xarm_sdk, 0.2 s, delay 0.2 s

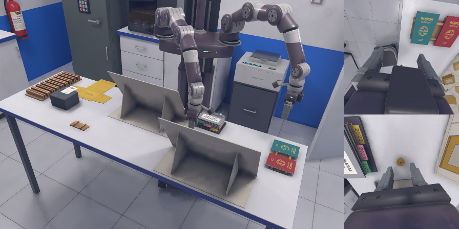R 505 51 61, 0 0 -100, 98 -19 0, 46. L 420 503 170, 0 0 -100, 93 -38 0, 94. Base. Camera 1659 116 915, -82 -12 -56, -17 98 3
right.set_servo_cartesian([504.8, 50.8, 61.1, -179.8, 0.1, 78.8])
right.set_gripper_position(414)
left.set_servo_cartesian([419.6, 503.0, 169.8, -180.0, 0.1, 67.9])
left.set_gripper_position(850)
base.move(0.0, 0.0, 0.0)

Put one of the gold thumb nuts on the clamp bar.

right.set_servo_cartesian([504.9, 51.2, 55.0, -180.0, -0.1, 78.8])
